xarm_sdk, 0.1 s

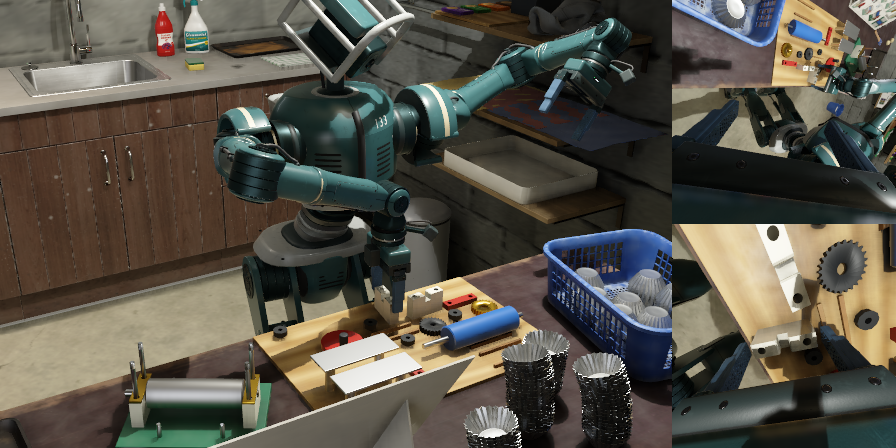R 308 -18 56, 0 0 -100, 100 -8 0, 90. L 264 420 346, 10 -61 -79, -2 -79 61, 110. Base. Camera 1522 -715 851, -82 39 -42, 43 90 0
right.set_servo_cartesian([308.0, -18.5, 55.9, 179.8, -0.1, 85.2])
right.set_gripper_position(692)
left.set_servo_cartesian([263.9, 419.7, 345.7, 142.1, -5.2, 2.5])
left.set_gripper_position(850)
base.move(0.0, 0.0, 0.0)

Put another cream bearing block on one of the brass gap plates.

right.set_servo_cartesian([308.0, -18.5, 56.3, 179.8, -0.1, 85.2])
right.set_gripper_position(383)
base.move(0.1, 0.1, 0.0)
